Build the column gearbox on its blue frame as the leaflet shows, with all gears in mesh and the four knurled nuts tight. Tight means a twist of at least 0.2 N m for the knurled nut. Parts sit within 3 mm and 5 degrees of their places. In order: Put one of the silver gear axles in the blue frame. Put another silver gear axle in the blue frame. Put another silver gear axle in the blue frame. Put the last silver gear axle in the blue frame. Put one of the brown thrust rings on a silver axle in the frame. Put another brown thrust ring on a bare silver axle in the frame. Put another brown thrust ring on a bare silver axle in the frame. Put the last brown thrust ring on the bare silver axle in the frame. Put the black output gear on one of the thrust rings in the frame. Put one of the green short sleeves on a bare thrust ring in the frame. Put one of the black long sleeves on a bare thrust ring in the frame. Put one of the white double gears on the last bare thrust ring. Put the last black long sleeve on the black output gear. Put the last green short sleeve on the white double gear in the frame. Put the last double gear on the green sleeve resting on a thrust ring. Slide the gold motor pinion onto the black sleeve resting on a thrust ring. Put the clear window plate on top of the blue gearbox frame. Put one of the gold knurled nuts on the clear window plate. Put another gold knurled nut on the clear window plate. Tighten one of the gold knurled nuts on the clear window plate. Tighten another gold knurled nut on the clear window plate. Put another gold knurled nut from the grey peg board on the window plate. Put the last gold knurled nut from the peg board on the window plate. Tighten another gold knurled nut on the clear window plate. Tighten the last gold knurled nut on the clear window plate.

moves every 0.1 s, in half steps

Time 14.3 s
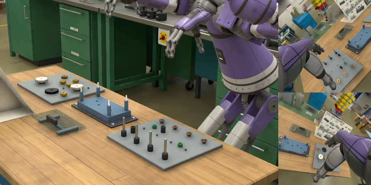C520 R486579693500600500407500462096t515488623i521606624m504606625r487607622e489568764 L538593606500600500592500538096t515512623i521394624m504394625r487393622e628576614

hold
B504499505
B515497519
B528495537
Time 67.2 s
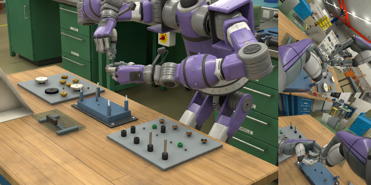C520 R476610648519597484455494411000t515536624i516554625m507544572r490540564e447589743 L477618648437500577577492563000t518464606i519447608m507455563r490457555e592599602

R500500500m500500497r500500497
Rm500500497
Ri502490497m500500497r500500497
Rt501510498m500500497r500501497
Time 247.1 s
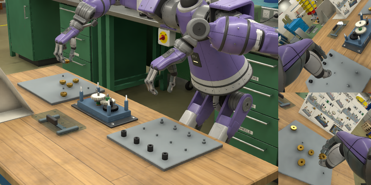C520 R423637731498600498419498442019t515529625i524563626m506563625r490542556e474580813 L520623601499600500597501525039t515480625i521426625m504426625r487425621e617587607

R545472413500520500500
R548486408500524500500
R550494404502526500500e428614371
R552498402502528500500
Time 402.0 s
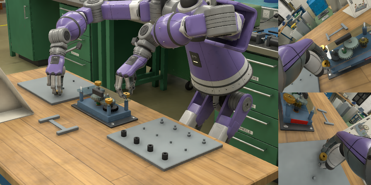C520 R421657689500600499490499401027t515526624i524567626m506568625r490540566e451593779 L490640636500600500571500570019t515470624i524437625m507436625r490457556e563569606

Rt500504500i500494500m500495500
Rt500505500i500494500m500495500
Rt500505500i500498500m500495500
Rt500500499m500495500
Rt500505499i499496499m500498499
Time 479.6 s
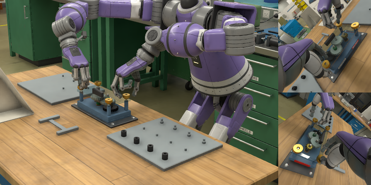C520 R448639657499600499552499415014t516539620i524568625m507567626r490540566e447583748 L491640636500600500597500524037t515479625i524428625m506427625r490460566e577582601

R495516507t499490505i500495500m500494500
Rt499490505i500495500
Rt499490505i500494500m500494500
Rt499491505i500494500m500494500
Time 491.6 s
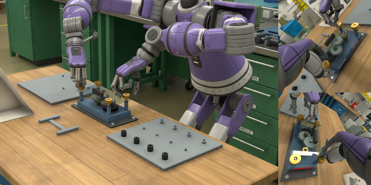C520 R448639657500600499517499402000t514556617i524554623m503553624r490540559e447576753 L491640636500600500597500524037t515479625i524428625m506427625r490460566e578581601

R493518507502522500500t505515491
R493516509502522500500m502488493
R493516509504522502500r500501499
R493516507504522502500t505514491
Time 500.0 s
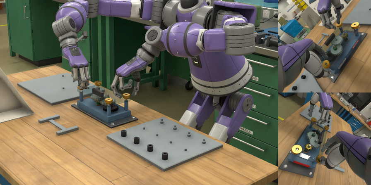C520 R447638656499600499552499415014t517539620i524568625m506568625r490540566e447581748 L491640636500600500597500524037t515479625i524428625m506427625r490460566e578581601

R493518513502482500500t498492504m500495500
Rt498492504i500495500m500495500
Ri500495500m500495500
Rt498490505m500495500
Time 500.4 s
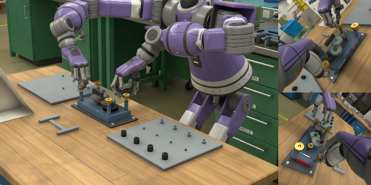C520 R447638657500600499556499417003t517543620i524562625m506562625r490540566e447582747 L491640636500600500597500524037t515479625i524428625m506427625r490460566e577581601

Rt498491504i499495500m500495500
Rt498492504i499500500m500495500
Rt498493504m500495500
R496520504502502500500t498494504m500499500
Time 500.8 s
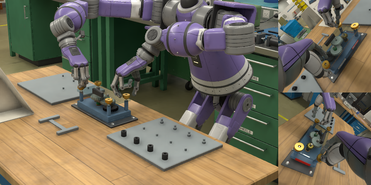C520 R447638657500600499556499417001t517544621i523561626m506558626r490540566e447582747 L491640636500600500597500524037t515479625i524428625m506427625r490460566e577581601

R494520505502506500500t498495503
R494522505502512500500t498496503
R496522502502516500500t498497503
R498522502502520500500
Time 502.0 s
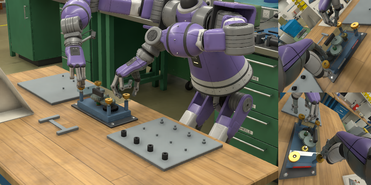C520 R447639657499600499519499402000t516552619i523557624m508556625r490540561e447576752 L491640636500600500597500524037t515479625i524428625m506427625r490460566e577582601

R499518508502522500500
R499518508504520500500r500501497
R499518506504520500500t503520488
R499518506504522500500r500501498
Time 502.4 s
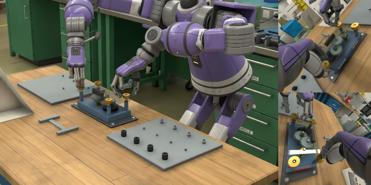C520 R447639657499600499504499400000t516552619i524557624m508557625r490541557e448572753 L491640636500600500597500524037t515479625i524428625m506427625r490460566e578582601

R499518508504522500500
R499518508504520500500r500501499
R499518506504516500500r500501499e504484496
R499518506502510500500r500501499
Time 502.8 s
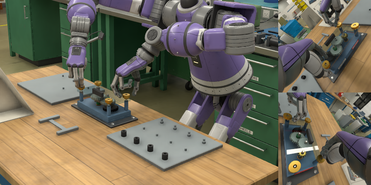C520 R447639657499600499492499400000t516552619i524557624m508557625r490543556e449568753 L491640636500600500597500524037t515479625i524428625m506427625r490460566e578581601

hold
hold
hold
R498500500500500500500
hold
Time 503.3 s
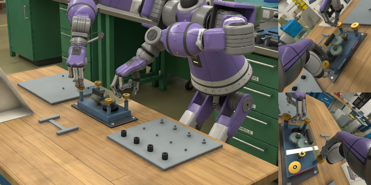C520 R447638657499600498491498400000t516552619i524557624m508556625r490543556e449568753 L490640636500600500597500524037t515479625i524428625m506427625r490460566e577581601

hold
R500502502
hold
R500500500
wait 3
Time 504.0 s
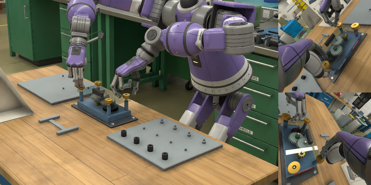C520 R447638657499600498491498400000t516552619i524557624m508555625r490543556e449568753 L490640636500600500597500524037t515479625i524428625m506427625r490460566e577581601

R500508504502492500500t503520488
R501516508504484500500t502509494i498494497m498491494r500499502
R501518508504476500500t500488502i500505500m499504498r500499505
R501518508504466500500t499473505i501512501m500514500r500498509
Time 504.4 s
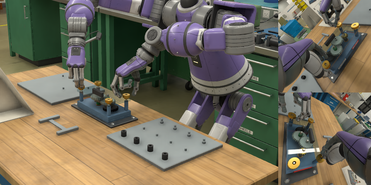C520 R446639657499600499504499400000t516552617i523560624m507558623r490542559e448570753 L491640636500600500597500524037t515479625i524428625m506427625r490460566e578581601

R499516506504448500500t499469507i500512502m500514502r500498508
R501514506504436500500t499463508m500511502r500499505
R501514506502440498500t499464506m499504501r500500502
R497518506502454498500t499483506i500497500m499497500r500500501e497532474
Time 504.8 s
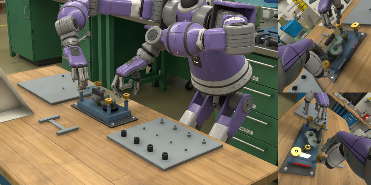C520 R447638657499600499540499408016t516540620i523570626m507570625r490540565e447580750 L491640636500600500597500524037t515479625i524428625m506427625r490460566e578581601

R495518509502466500500t499491505i500494500m499495500e500516480
R495518511502476500500m500495500
Rt498492504i500494500m500495500
R496518504502496500500t499492504i500494500m500495500
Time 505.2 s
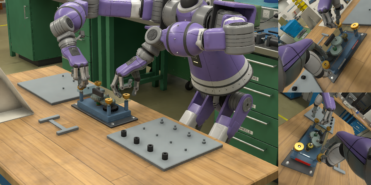C520 R447638657500600499556499417005t516544620i523563626m506564625r490540566e447581747 L491640636500600500597500524037t515479625i524428625m506427625r490460566e577581601

R496518504t499492504i500494500m500495500
Rt499493504i500498500m500495500
Rt499494503i500500499m500495500
Rt499495503m500495500
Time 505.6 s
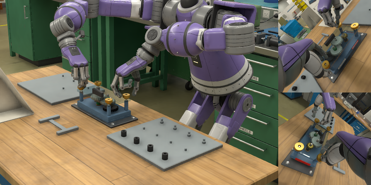C520 R447638657500600499556499417001t516545622i524562626m506558626r490540566e447581747 L491640636500600500597500524037t515479625i524428625m506427625r490460566e577581601

Rt499495503m500499500
R496520502502504500500t498496503
R496522502502508500500t498497502
R498522502502514500500t498497502
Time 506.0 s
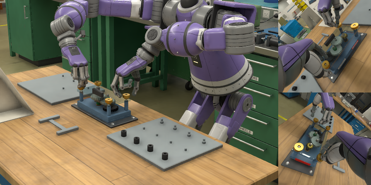C520 R447638658499600499553500415000t517546622i524562625m506559626r490540566e447581747 L491640636500600500597500524037t515479625i524428625m506427625r490460566e577581601

R498522502502518500500t499499500i500498499m500495498
R498522502502520500500t501511494i499491497m499488494r500500498
R498522502502522500500t502523487i498485495m499482491r500500497
R498522502502522500500t503526485i497485495m499481490
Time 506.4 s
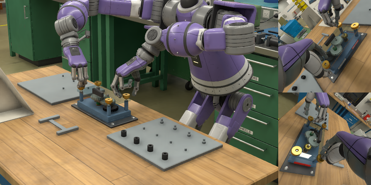C520 R447638657499600499539500408000t517550620i524557623m507556625r490540564e447579750 L491640636500600500597500524037t515479625i524428625m506427625r490460566e578581601

R496518504502520500500r500500497
R496520504502520500500r500500497
R494518505502522500500t504517489m503490493e501488508
R495518507502522500500t505512493m503491495r500500497e501482508
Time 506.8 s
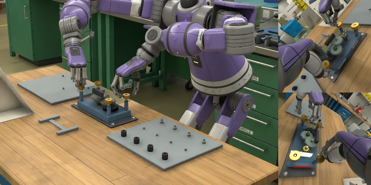C520 R447638657500600499525499403000t515561615i523555623m505550623r490540561e447577752 L491640636500600500597500524037t515479625i524428625m506427625r490460566e578581601

R495518509502522500500t505510494i498490496m502491494r500501497
R499518510504522500500
R499518510504522502500r500501498
R499518508504520502500t504509494r500501498
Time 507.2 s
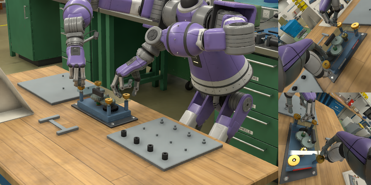C520 R447638657499600499510499401000t515561615i524554623m503550622r490542557e448573753 L491640636500600500597500524037t515479625i524428625m506427625r490460566e578581601

R497518508504520500500
R497518510504522500500m502491495r500501499
R497518510504522500500r500501499
R499518510504518500500
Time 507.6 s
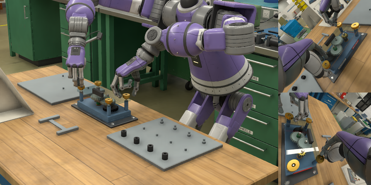C520 R446639656499600499495499400000t516561615i524554622m505551622r490543556e449569752 L490640636500600500597500524037t515479625i524428625m506427625r490460566e577581601

R501518510504514500500e504486496
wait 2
Ri497492497
hold
R500500500500500500500
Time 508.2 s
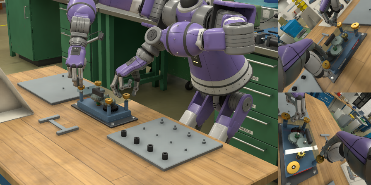C520 R446638657499600499491499400000t516561615i524554623m506551623r490543556e449567752 L490640636500600500597500524037t515479625i524428625m506427625r490460566e577581601

hold
hold
Rt503510494i497490496m499490495
hold
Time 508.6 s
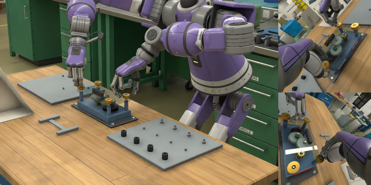C520 R446638657499600499491499400000t517561615i524554623m507549622r490543556e449567752 L490640636500600500597500524037t515479625i524428625m506427625r490460566e577581601

hold
R500506504502496500500t501506496i497492497m498493496r500500501
R501514508502488498500t499488504i499502500m500504500r500498505
R501518508504480498500t498469508i501512502m500517503r500500507
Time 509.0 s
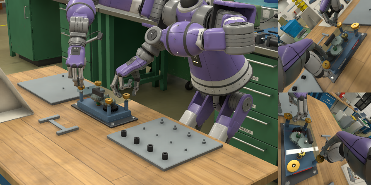C520 R446639657500600499496499400000t516560615i524555623m505550621r490542558e449568752 L491640636500600500597500524037t515479625i524428625m506427625r490460566e577581601

R501518508504470500500t499466509i502516502m501521504r500498509
R503518508504454500500t499464510i501515503
R503516506502438500500i501515503
R498514504502438500500t499475505i498504500m500504500e493548477
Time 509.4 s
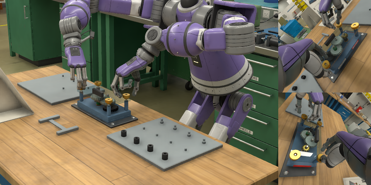C520 R447639657499600499532499405013t516542619i525571626m506569625r490541566e447576752 L491640636500600500597500524037t515479625i524428625m506427625r490460566e578581601

R497514506502448500500t499476506i498499500m500499500e497534474
R497516506502460500500t498490506i499494500m500495500e500524478
R495516507502472500500t499491505i500495500
R495516509502484500500i500494500m500495500
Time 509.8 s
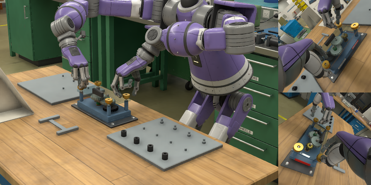C520 R447638657499600499555500417008t516543621i524567626m506565625r490541566e447581747 L491640636500600500597500524037t515479625i524428625m506427625r490460566e577581601

R496518504t498492504i500494500m500495500
R496518502502498500500t499492504m500495500
Ri500494500m500495500
Ri500499500m500497500
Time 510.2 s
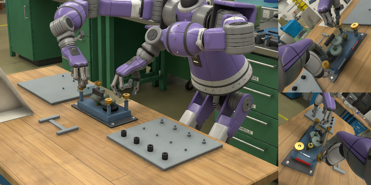C520 R447638657500600499556500417002t517544621i524562626m506560626r490541566e447581747 L491640636500600500597500524037t515479625i524428625m506427625r490460566e577581601

R496514502t498479504i499505500m500507500
R496508504t498469503i500513499m500514500
R496500504t498463503i499514499m500514500
R494494505t498460502i500508499
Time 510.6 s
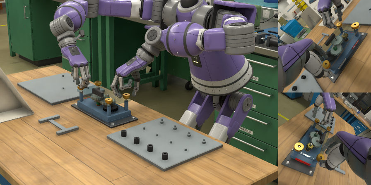C520 R447638658500600500557500418040t515518624i524574625m506572626r490541566e447581746 L490640636500600500597500524037t515479625i524428625m506427625r490460566e578581601

R496494504t499478500i500502500
R498492500t500503500
R500494498t500512501
Rt501513501
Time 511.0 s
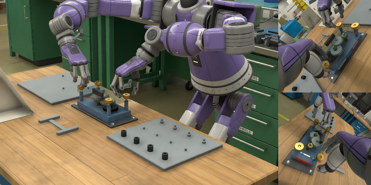C520 R446637658500600500557500418045t514514625i524574625m506574626r490541566e447580747 L490640636500600500597500524037t515479625i524428625m506427625r490460566e577581601

hold
hold
Rt500501500m500499500
R502504500t500503499i500498500m500498499
R504508502t500501500i500499500m500499500
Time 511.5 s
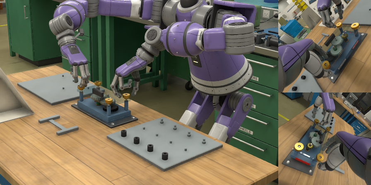C520 R446637658500600500557500418040t515519625i524574625m506574626r490541566e447580747 L490640636500600500597500524037t515479625i524428625m506427625r490460566e577581601

R506514503i500499500
R504518504
R502516502
R502512500t500503500i500497500m500497500
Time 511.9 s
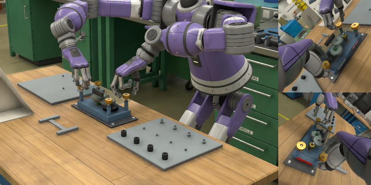C520 R447640658500600500557500418038t515520625i524573625m506573626r490541566e447582747 L490640636500600500597500524037t515479625i524428625m506427625r490460566e577581601

Rt500506500i500495500m500495500
R500502500i500495500m500494500
Rt500505500i500495500m500494500
Rt500505500i500495500m500494500
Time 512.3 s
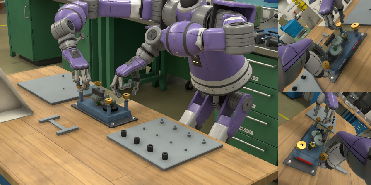C520 R447641658500600500557500418026t515526625i524568625m506567626r490541566e447582747 L490640636500600500597500524037t515479625i524428625m506427625r490460566e577581601

Rt500505500i500495500m500494500
Rt500505500i500495500m500494500
Rt500501499i500499500m500498499
R500502500t501514496i499494498m500493497r500500499
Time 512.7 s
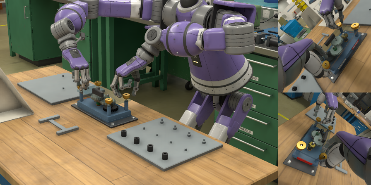C520 R448641658500600500557500418021t515528625i524564626m506564626r490541566e447582747 L490640636500600500597500524037t515479625i524428625m506427625r490460566e577581601

Rt502527490i498488496m499487494r500500497
Rt504536484i497483493m499483491
Rt504534485i497484494r500500497
Rt505534485i497484494m499482491r500500497
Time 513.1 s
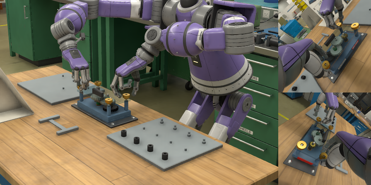C520 R448641658500600500557500418017t514531624i523562625m506563625r490541562e447583747 L490640636500600500597500524037t515479625i524428625m506427625r490460566e577581601

hold
Ri498484494m500483492r500500497
hold
Rr500501497
